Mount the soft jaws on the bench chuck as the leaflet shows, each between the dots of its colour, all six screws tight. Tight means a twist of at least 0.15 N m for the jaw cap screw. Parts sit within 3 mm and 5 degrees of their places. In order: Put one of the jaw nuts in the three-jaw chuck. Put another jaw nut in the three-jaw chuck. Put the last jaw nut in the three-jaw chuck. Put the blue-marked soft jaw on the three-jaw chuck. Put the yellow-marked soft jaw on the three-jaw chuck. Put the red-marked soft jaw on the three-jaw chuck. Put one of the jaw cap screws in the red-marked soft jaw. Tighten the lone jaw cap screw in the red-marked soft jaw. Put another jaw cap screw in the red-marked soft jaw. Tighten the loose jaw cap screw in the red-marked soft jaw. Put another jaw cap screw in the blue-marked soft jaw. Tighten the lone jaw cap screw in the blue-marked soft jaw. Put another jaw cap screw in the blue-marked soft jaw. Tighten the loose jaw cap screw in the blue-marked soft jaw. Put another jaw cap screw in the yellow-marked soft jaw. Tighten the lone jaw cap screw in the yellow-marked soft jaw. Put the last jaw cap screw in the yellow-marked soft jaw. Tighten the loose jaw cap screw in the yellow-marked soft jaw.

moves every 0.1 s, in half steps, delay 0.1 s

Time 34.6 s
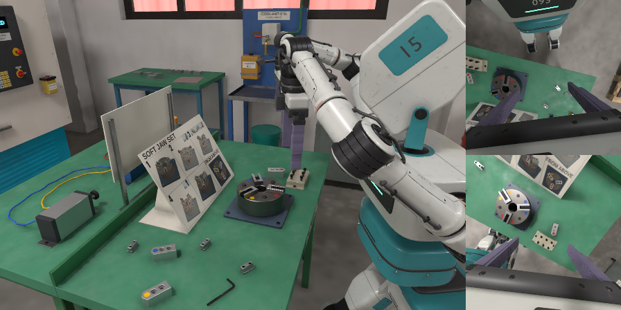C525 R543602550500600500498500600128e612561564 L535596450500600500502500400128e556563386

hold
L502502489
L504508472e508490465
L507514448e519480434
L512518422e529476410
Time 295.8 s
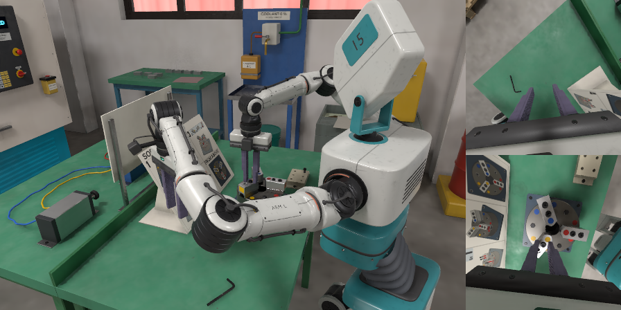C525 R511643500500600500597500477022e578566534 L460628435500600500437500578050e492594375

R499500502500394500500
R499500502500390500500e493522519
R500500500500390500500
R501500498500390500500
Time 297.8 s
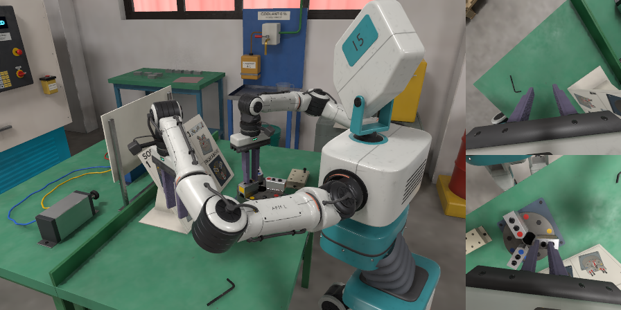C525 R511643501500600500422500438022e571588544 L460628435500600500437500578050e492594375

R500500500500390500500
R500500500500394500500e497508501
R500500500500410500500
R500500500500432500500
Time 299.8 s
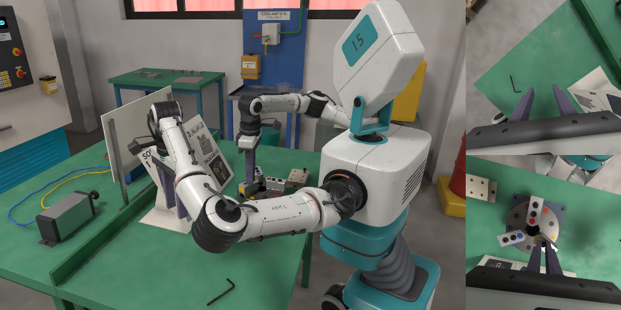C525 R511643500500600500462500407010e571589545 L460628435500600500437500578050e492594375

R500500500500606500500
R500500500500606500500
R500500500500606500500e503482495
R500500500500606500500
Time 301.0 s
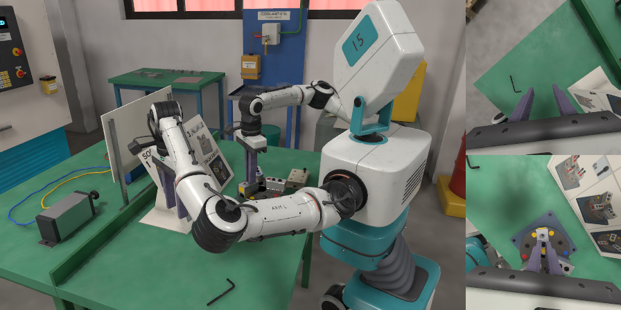C525 R511643500500600500467500594010e574579542 L460628435500600500437500578050e492594375

R499500502500606500500
R499500502500606500500e505478489
R499500502500606500500
R499500502500608500500e507476485
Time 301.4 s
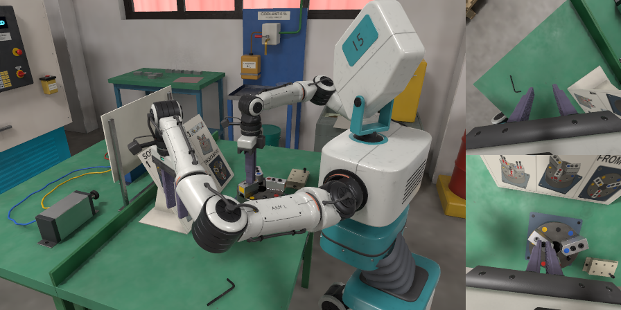C525 R511643500500600500545500589010e575575540 L460628435500600500437500578050e492594375

R499500502500608500500
R499500502500606500500
R499500502500606500500e507476481
R501500503501606498500
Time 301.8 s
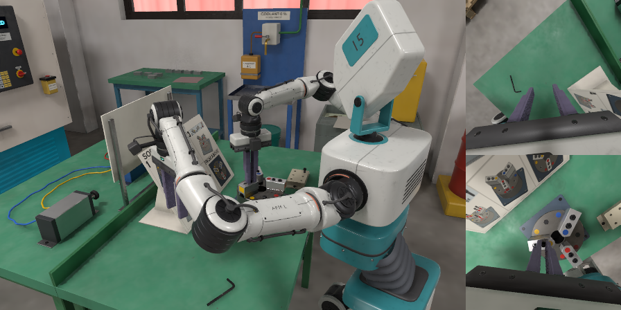C525 R511643500500600499598500520010e577569537 L460628435500600500437500578050e492594375

R501500503503598499515
R501500503503562499512
hold
hold
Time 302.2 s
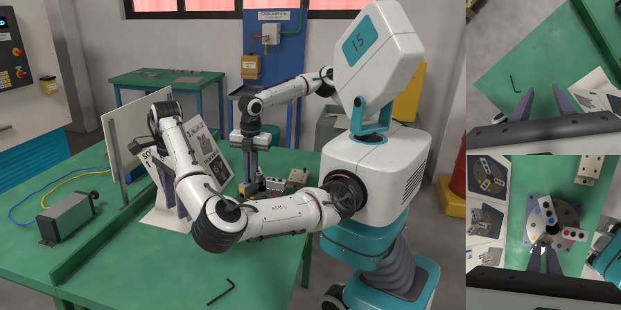C525 R511643500500600500593500464010e578567534 L460628435500600500437500578050e492594375

R501500503500500500500
hold
R501500498500492500500
R501500498500452500500e498504503
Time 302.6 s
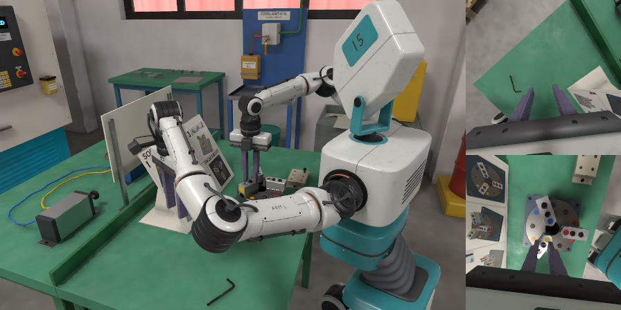C525 R511643501500600500593500462022e578566534 L460628435500600500437500578050e492594375

R500500500500412500500
R500500500500394500500
R500500500500390500500e491524518
R500500500500390500500
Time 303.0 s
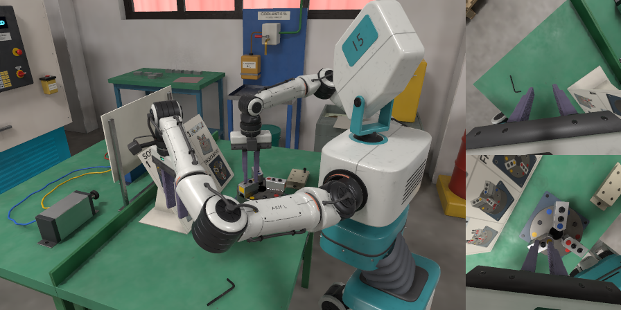C525 R511643501500600500599500516022e577570537 L460628435500600500437500578050e492594375

R500500500500390500500e494520513
R500502500500390500500
R500500500500390500500
R498500499500390500500e492522509
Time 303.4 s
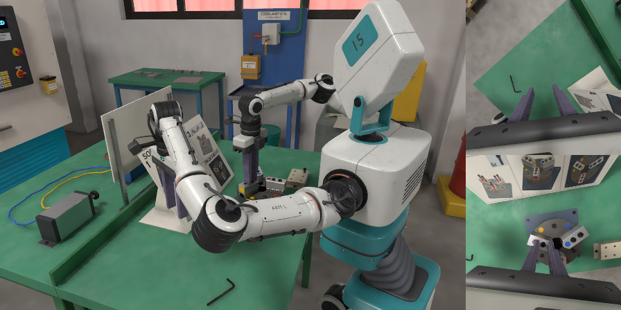C525 R511643501500600500554500584022e575575540 L460628435500600500437500578050e492594375

R500500500500390500500
R501500498500390500500e494516506
R500500500500390500500
R500500500500390500500
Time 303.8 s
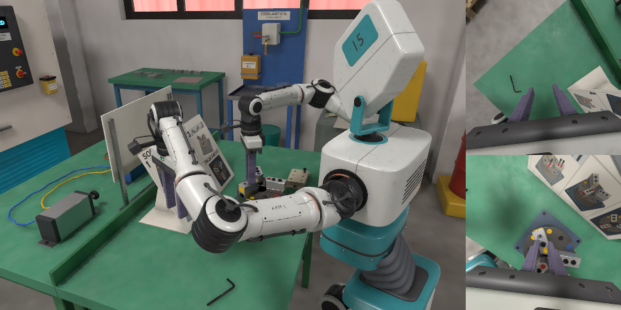C525 R511643500500600500474500597022e574579542 L460628435500600500437500578050e492594375

R500500500500390500500e495516504
R500500500502390501500
R500500500502390501500
R500502500500390500500e495514504
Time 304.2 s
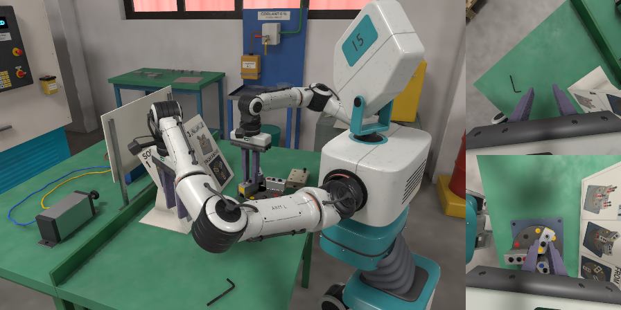C525 R511643501500600500411500546022e573583544 L460628435500600500437500578050e492594375

R500500500500390500500
R500500500500390500500
R500502500500390500500e496514502
R498500499500390500500
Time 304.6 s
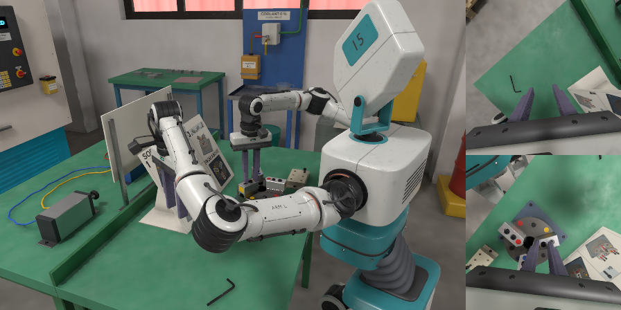C525 R511643501500600500411500455022e571588544 L460628435500600500437500578050e492594375

R500500500500390500500
R500500500500390500500e497510501
R500500500500392500500
R500498500500410500500
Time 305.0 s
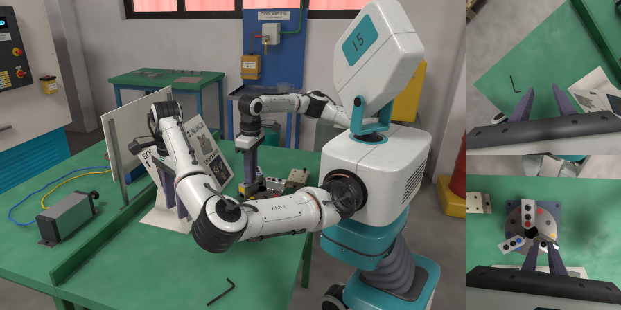C525 R511643501500600500473500404022e570590545 L460628435500600500437500578050e492594375

R500500500500432500500
R500502500500462500500
hold
R500500500
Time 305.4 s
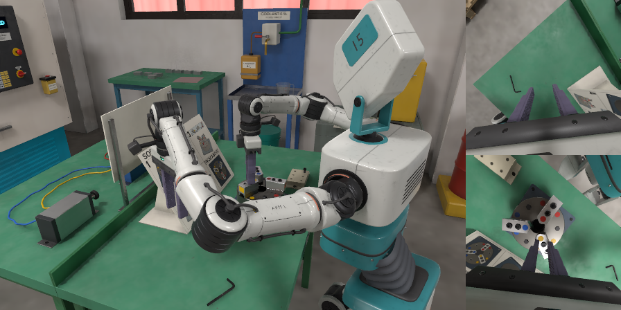C525 R511643501500600500514500401022e570592545 L460628435500600500437500578050e492594375

R500500500500502500477
hold
R500500500500500500500
hold
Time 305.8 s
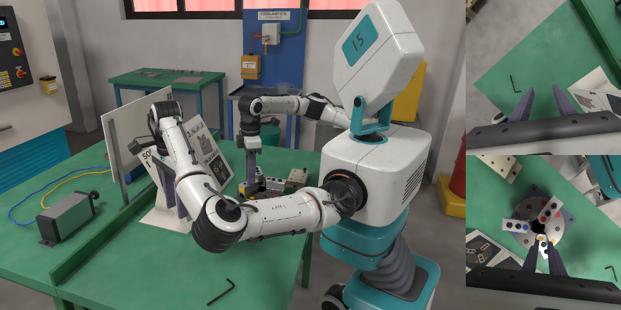C525 R511643500500600500514500401012e570592545 L460628435500600500437500578050e492594375

hold
hold
R500500500500544500500e504488500
R500500500500590500500
R500500500500606500500
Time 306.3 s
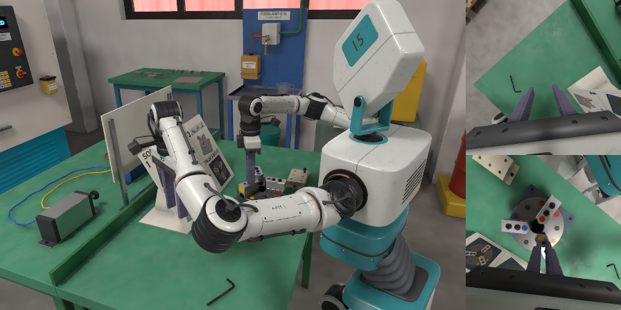C525 R511643500500600500501500400010e570591545 L460628435500600500437500578050e492594375

R500500500500606500500e506488502
R500500500500606500500
R500500500500606500500
R500498500500606500500e504484498
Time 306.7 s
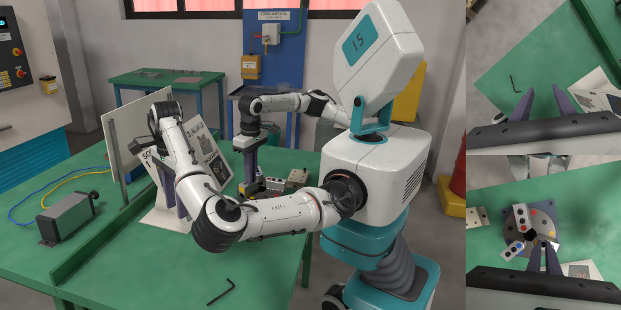C525 R511643500500600500429500430010e571588545 L460628435500600500437500578050e492594375

R500498500500606500500
R500498500500606500500e505482496
R500498500500606500500
R500498500500608500500
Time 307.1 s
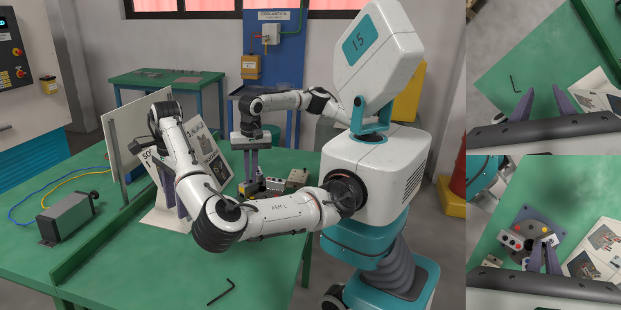C525 R511643500500600500400500502010e572585544 L460628435500600500437500578050e492594375

R500498500500608500500e504480493
R500498500500606500500
R500498500500606500500
R500498500500606500500e505480492
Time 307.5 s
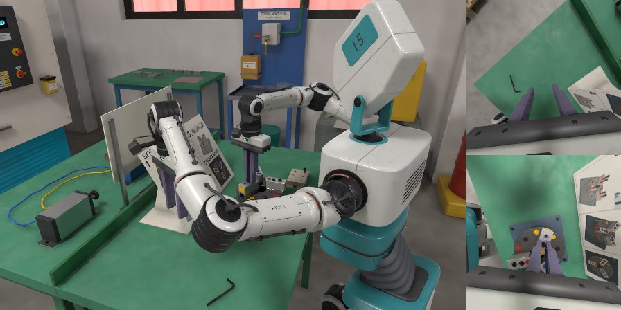C525 R511643500500600500440500580010e573581543 L460628435500600500437500578050e492594375

R500498500500606500500
R500498500500606500500e506476490
R500498500500606500500
R500498500500606500500
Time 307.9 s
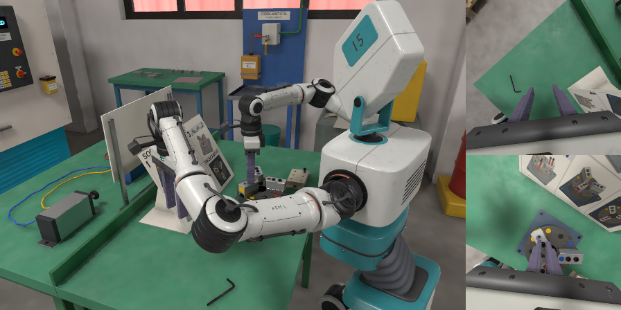C525 R511643500500600500516500599010e575576541 L460628435500600500437500578050e492594375

R500498500500606500500e506478487
R500498500500606500500
R500498500500606500500e507476485
R500498500500608500500
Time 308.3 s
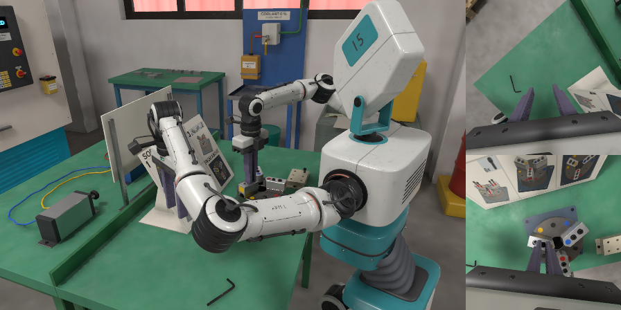C525 R511643500500600500576500565010e576573539 L460628435500600500437500578050e492594375

R500498500500608500500e509476482
R500498500500606500500
R500498500500598500514
R500498500500562500512e506484487
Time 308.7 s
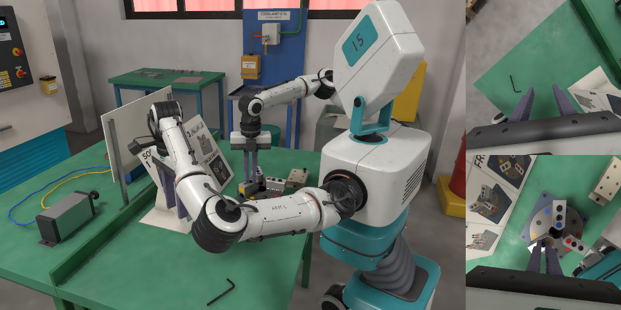C525 R511643500500600500598500480010e578568535 L460628435500600500437500578050e492594375

hold
hold
hold
hold
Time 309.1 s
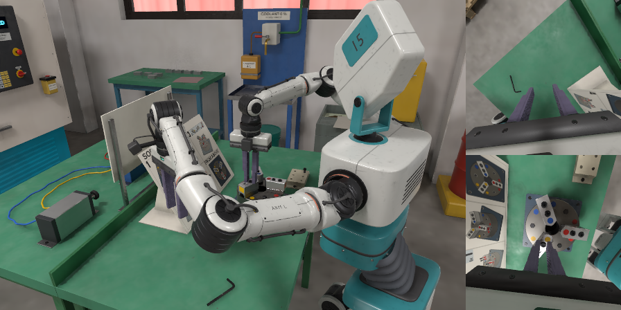C525 R511643500500600500593500463022e578566534 L460628435500600500437500578050e492594375

R501500503500492500500
R502500501500454500500
R500502500500412500500e493518515
R498502499500394500500
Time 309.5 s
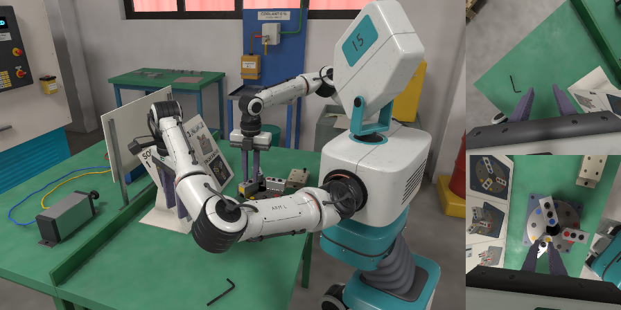C525 R511643501500600500597500477022e578567535 L460628435500600500437500578050e492594375

R500500500500390500500
R500500500500390500500e493522515
R500500500500390500500
R500500500500390500500
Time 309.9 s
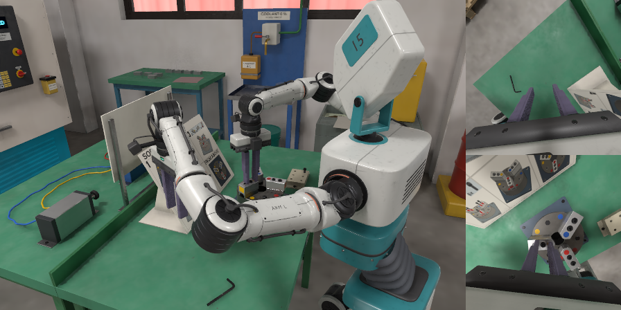C525 R511643501500600500583500555022e576573539 L460628435500600500437500578050e492594375

R500500500500390500500e494520510
R500500500502390501500
R500500500502390501500
R500502500500390500500e493520507
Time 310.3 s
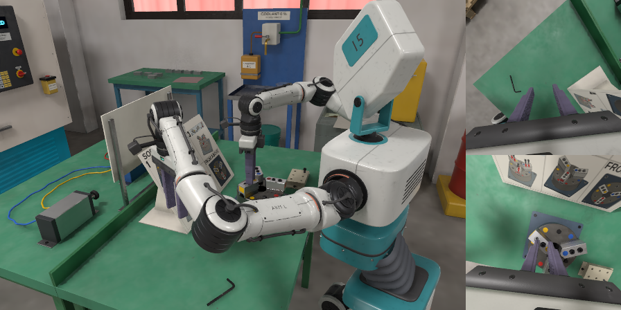C525 R511643500500600500505500600022e574579542 L460628435500600500437500578050e492594375

R500500500500390500500
R500500500500390500500
R500500500500390500500e493516503
R500500500500390500500
